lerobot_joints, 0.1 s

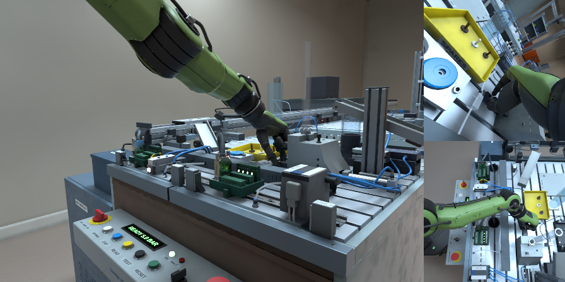R joints 17 40 55 -56 31, 452 -621 806, -27 -26 -93, 71 -71 0, 8, tips 15 30 124, 15 63 125, 6 44 74, -10 40 66. Torso joints 768. Camera -303 -473 980, 99 4 -15, 4 -100 -3
{"j1.pos": 16.6, "j2.pos": 39.6, "j3.pos": 55.0, "j4.pos": -55.6, "j5.pos": 31.4, "grip.pos": 9, "thumb_x.pos": 15.2, "thumb_y.pos": 29.9, "thumb_z.pos": 124.5, "index_x.pos": 15.2, "index_y.pos": 62.8, "index_z.pos": 125.0, "middle_x.pos": 6.3, "middle_y.pos": 43.8, "middle_z.pos": 74.4, "ring_x.pos": -9.9, "ring_y.pos": 40.2, "ring_z.pos": 65.9, "t1.pos": 767.8}

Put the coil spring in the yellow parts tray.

{"j1.pos": 16.6, "j2.pos": 39.6, "j3.pos": 54.9, "j4.pos": -55.5, "j5.pos": 31.4, "grip.pos": 9, "thumb_x.pos": 15.2, "thumb_y.pos": 30.9, "thumb_z.pos": 124.5, "index_x.pos": 14.8, "index_y.pos": 63.4, "index_z.pos": 125.1, "middle_x.pos": 6.3, "middle_y.pos": 43.8, "middle_z.pos": 74.7, "ring_x.pos": -9.4, "ring_y.pos": 40.2, "ring_z.pos": 65.7, "t1.pos": 767.8}
